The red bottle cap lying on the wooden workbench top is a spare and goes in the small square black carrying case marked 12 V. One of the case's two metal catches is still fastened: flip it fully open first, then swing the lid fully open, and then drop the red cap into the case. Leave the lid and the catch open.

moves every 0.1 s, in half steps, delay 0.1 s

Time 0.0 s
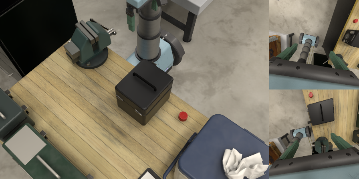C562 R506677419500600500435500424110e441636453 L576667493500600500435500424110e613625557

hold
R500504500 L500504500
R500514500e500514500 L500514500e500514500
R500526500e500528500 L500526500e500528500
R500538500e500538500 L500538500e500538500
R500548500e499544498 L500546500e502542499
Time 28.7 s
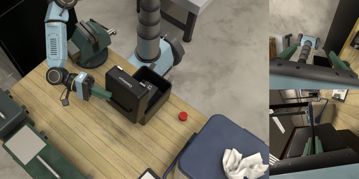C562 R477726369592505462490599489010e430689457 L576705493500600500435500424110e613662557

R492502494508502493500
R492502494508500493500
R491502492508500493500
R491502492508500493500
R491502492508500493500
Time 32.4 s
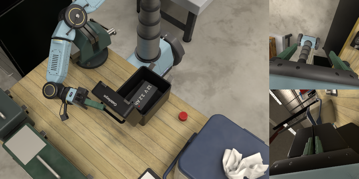C562 R471733362592492462517597520010e437707449 L576705493500600500435500424110e613662557

R500502503502500499500
hold
R500500500
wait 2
R498500501
R484500506498500501500
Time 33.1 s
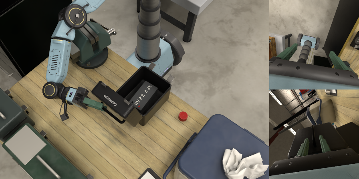C562 R471733362592492462517596520036e437707449 L576705493500600500435500424110e613662557

R467502513
R455500521500498503500
R453500531498498504500
R464498550495492512500
R480498568491486524504
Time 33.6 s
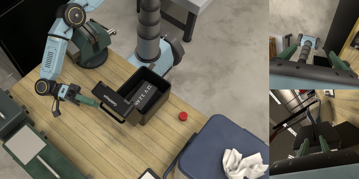C562 R462734367592493463515597519036e435705451 L576705493500600500435500424110e613662557

R497500569490484528500
R510502563488484529500
R523502557490486530500
R535500555490488530500
R544500550487490530500
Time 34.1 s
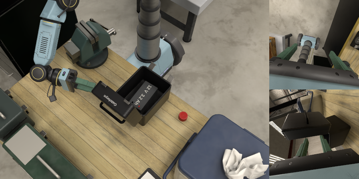C562 R462734384596514474488599511040e431684457 L576705493500600500435500424110e613662557

R548502540485490532503
R555502529484494530500
R560504519484496530496
R563504511483498529500
R563504506481502527500e513460521
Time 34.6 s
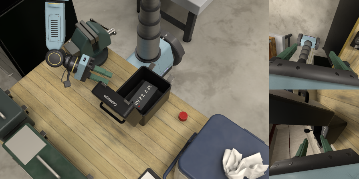C562 R476734394589538476460592496040e435665464 L576705493500600500435500424110e613662557

R562508501479504524500
R561508497477506523503
R565508489477510523500
R566506482476510524505
R564504481476512521500
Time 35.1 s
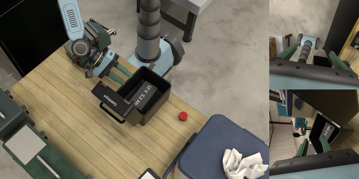C562 R494736393577552463439577481042e437658468 L576705493500600500435500424110e613662557

R561502481477514520500
R561504478479516521500
R567504476482516521506
R573502471486518523500
R576502468491520524503
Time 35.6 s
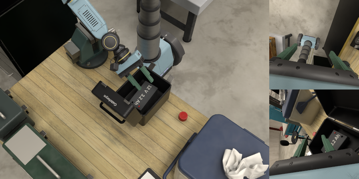C562 R514737386557557442420556476051e434672460 L576705493500600500435500424110e613662557

R561502473496518520500e535556443
R542504479502512514500
R532504482506510513500
R532504482508510515504
R538506480509510516500
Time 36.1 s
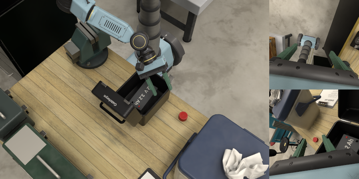C562 R527738380540565436410542487054e442681449 L576705493500600500435500424110e613662557

R542508479512510516503
R547516480517510517500
R546524483521510518500
R543532486524510519500
R537536491527510519500
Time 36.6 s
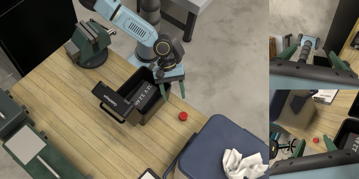C562 R538742375521579443404527501061e468670442 L576705493500600500435500424110e613662557

R530540495527508519500
R526542496527508516504
R523542496526508514500
R521538497523506514500
R517530501519504513497
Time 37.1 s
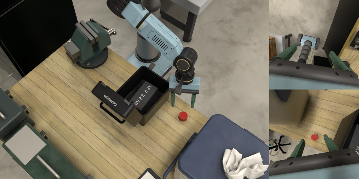C562 R547754373502594467401507515065e496679437 L576705493500600500435500424110e613662557

R511520504514504509500
R505512503510504505500
hold
hold
hold
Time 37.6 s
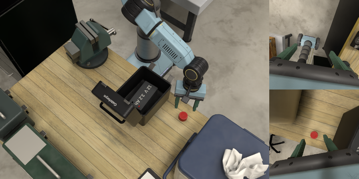C562 R550758373495597477402500518062e502683437 L576705493500600500435500424110e613662557

hold
R500502500 L500502500
R500510500e497508500 L500510500e500510500
R498526501e497524500 L500526500e500526500
R498542501e499540498 L500542500e500540500
R499550498e500546500 L500550500e503546500
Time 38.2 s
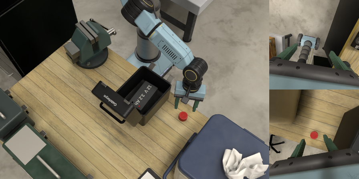C562 R550761373495597476402500518062e502686437 L576708493500600500435500424110e613665556

R502550499e502546499 L500548500e503544500
R500542500e500540500 L500542500e500540500
R500540500e500538500 L500540500e500540500
R500538500e500538500 L500538500e500538500
R500530500e498534501 L500530500e497534500
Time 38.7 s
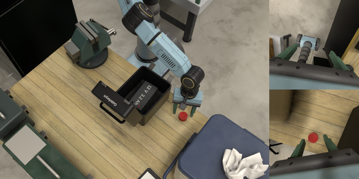C562 R550774373495597476402500518062e502698437 L576721493500600500435500424110e614677556

R500514500e497522503 L500514500e496522501
hold
hold
hold
hold
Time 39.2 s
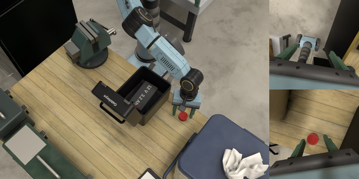C562 R550778373495597476402500518062e502702437 L576724493500600500435500424110e613682557

R500502500500500500492
R500504497
R500508497
R502512496500500500494
R502512496e514500504
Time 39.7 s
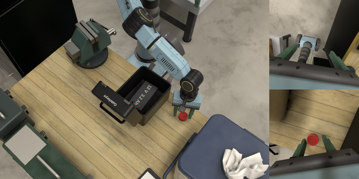C562 R550779373495597476402500518054e502703437 L576725493500600500435500424110e613682557

R502510496
hold
hold
R500502500500500500496
hold
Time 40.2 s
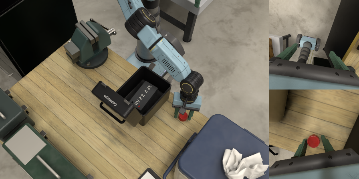C562 R550780372496597476402500518048e504704437 L576725493500600500435500424110e613682557

R500502500500500500496
hold
R500502500500500500496
hold
R500502500500500500496
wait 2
R498488501500498500500
R498470501
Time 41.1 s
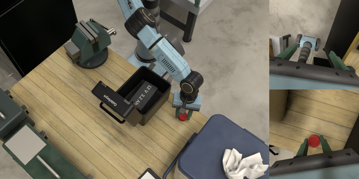C562 R550780372496597476402500518039e504704437 L576725493500600500435500424110e613682557

R500452500500496500500 L500500500
R503442500500494500500
R500432503501490502500
R494426508501484502500
R485418513500476500500
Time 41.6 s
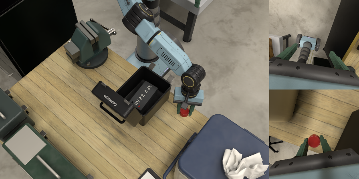C562 R550767373497597476401500513039e502697439 L576725493500600500435500424110e613682557

R476418518500470500500
R473434521501468502500
R475454520501468502500
R475470517501468502500
R473478518503468500500
